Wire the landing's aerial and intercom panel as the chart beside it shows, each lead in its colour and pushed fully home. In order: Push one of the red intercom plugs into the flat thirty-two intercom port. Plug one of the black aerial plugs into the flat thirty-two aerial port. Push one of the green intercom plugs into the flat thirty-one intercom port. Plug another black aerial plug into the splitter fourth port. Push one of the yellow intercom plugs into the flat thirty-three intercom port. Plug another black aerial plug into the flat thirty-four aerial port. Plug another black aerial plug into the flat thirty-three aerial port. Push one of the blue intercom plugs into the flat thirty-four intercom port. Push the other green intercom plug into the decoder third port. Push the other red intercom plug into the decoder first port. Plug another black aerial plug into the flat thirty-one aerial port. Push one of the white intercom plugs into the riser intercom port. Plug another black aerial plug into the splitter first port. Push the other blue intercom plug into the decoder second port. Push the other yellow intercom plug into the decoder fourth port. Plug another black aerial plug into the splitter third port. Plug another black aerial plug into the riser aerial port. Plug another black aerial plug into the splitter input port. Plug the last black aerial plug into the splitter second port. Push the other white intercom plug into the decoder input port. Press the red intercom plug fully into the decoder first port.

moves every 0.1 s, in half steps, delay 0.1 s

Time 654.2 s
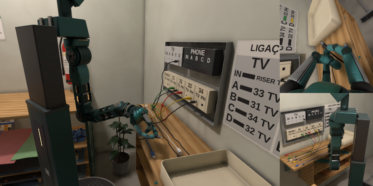C517 R517593411568541439475591533017t500529607i509505651m492505651e415605479

R522446553481466484500
R523462540486472491500
R521468532490476493500
R516474525491482494500
R509484516
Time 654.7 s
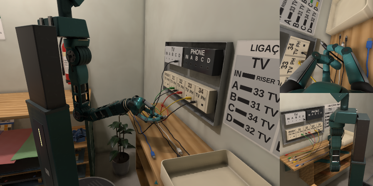C517 R524581423586525455479597513017t500530606i509505651m492505651e414605479

hold
R500498500
hold
hold
hold
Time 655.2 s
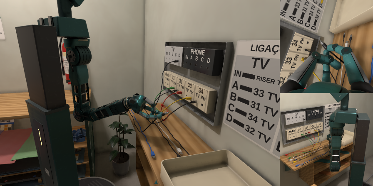C517 R524580425587524457479597511017t500529607i509505651m492505651e415605479

hold
R500498500
hold
hold
hold
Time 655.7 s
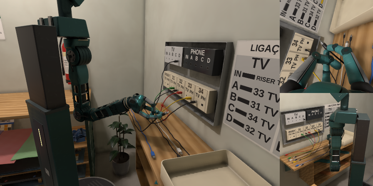C517 R525580425587523457479597511017t500530606i509505651m492505651e415605479

hold
hold
R507498510493492500500
R516492521484482502500
R524482529476474505500
